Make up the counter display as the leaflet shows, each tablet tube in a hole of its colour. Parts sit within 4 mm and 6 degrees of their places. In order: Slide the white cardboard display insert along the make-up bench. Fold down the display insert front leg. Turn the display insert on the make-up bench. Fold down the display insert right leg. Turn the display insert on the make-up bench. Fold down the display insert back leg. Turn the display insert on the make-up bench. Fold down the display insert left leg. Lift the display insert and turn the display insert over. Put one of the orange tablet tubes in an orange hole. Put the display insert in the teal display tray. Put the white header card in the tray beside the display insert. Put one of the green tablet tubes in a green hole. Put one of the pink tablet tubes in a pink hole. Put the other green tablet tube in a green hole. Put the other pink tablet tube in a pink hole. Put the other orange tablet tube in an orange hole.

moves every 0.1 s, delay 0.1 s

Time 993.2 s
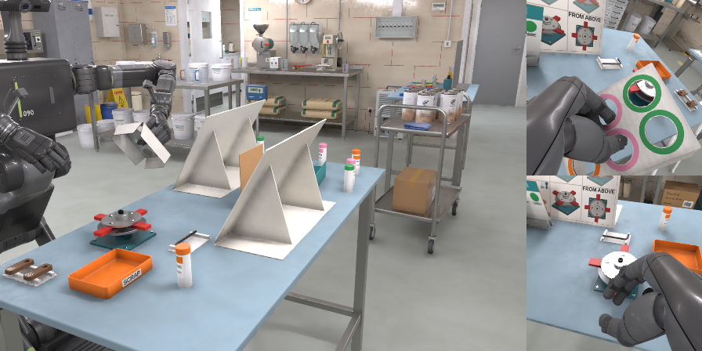C518 R369583541527584547586501449018t515530624i523563625m507563625r490540566l479539559e259528507 L406584610446554435421494561000t515462624i516444625m506456573r490459564l479461558e401542731

R504498490488500507500e514497498 L500496503512501494500
R505498490488501507500 L500496502512500494500
R505499490487501507500e517498498 L500496502512499494500
R505498490487500507500 L500496502512499495500
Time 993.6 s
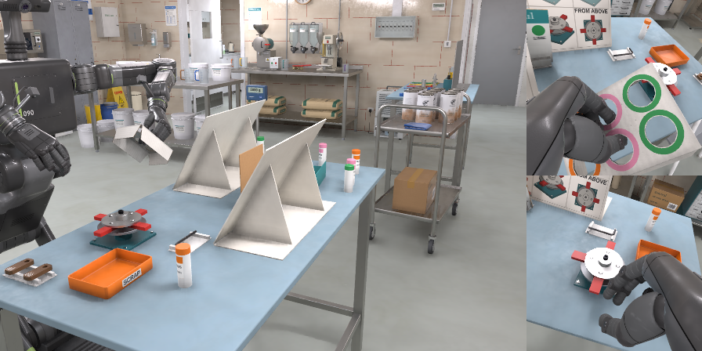C518 R370583536518593532585501448018t515530624i523563625m507563625r490540566l479539559e265526506 L406583612451568445420491560000t515462624i516444625m506456573r490459564l479461558e402539730

R505498490488500508500 L500497502512499495500
R506498490488501507500 L499496501513499495500
R506499490487501507500 L499497501513499495500
R506499491487500507500 L499497501512499495500
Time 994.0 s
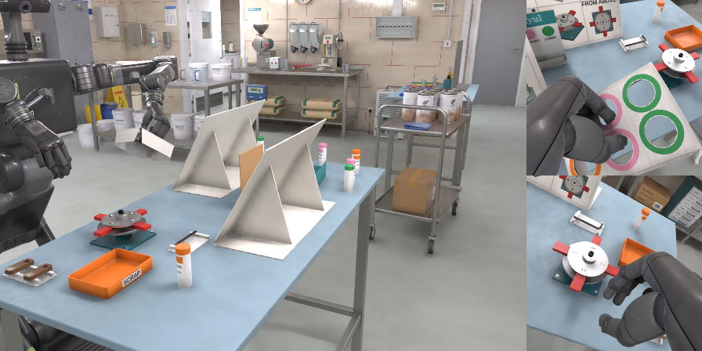C518 R372583532509598515585501447018t515530624i523563625m507563625r490540566l479539559e272523506 L406582613457580457418487556000t515462624i516444625m506456573r490459564l479461558e404536726

R506499492489500507500 L499497501512499495500
R505499494491501505500 L499497501513499495500
R503499496494501503500 L499497501513500494500
L499498501512500494500
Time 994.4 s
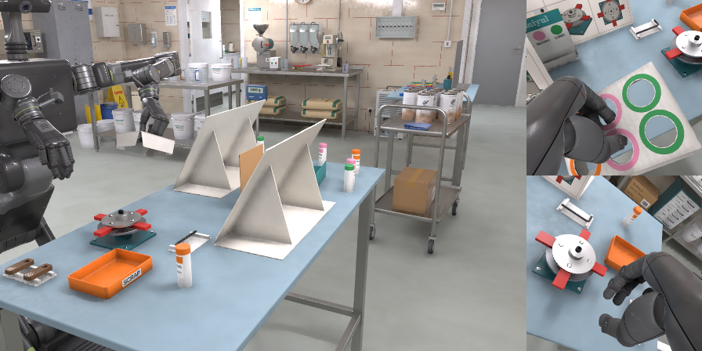C518 R374584528500600501585500447018t515530624i523563625m507563625r490540566l479539559e281518507 L406582614464589471417483553000t515462624i516444625m506456573r490459564l479461558e408531720

L498498500512499495500
L498498500512499495500e507484477
L499498500513499495500
L499498500513499495500
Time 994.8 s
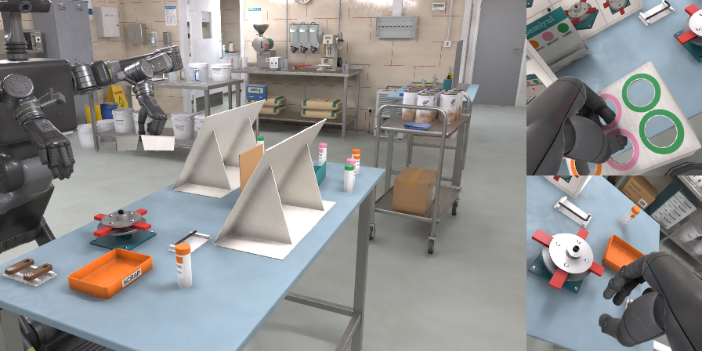C518 R374583528500600500584500446018t515530624i523563625m507563625r490540566l479539559e282518507 L406581614471595486415481549000t515462624i516444625m506456573r490459564l479461558e411526712

L498499499512499495500
L498499499512499494500
L499499499511499495500
L499498500509499496500
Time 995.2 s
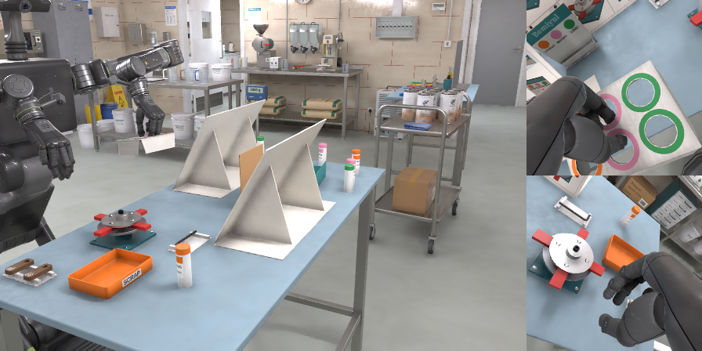C518 R374584528500600500584500446018t515530624i523563625m507563625r490540566l479539559e282517507 L406581614478598502413480544000t515462624i516444625m506456573r490459564l479461558e413520702

R499499501 L499499501505500498500
L499499501502500499500
hold
hold
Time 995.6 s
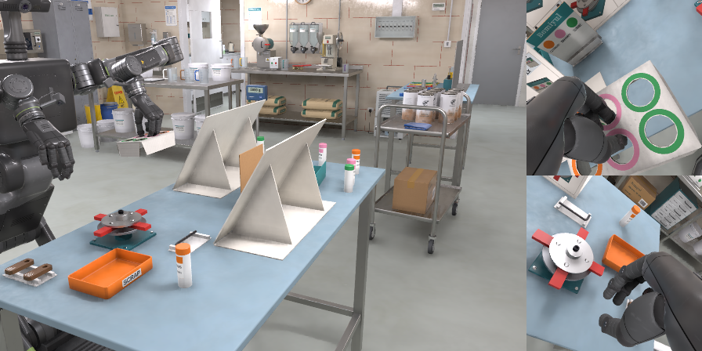C518 R374584527500600500584500446018t515530624i523563625m507563625r490540566l479539559e282518507 L406581614481598508412479542000t515462624i516444625m506456573r490459564l479461558e413518697

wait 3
R499499501
L499500501
Le499496500
hold
L499498501
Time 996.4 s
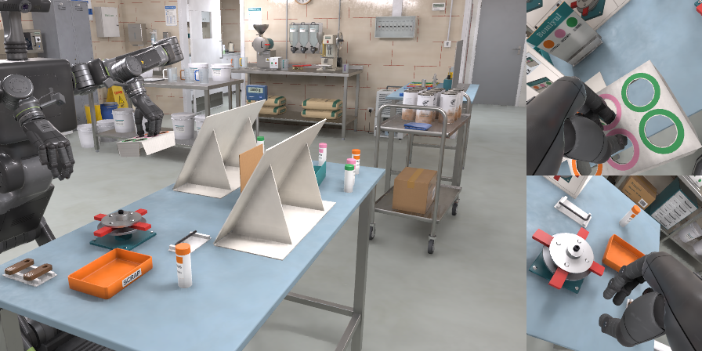C518 R374584528500600500584500446018t515530624i523563625m507563625r490540566l479539559e282518507 L406582614481598508412479542000t515462624i516444625m506456573r490459564l479461558e413517697

R499499501
hold
R499499502503500498500 L500499499500498500500
R499500503507500495500 L501499497500495501500
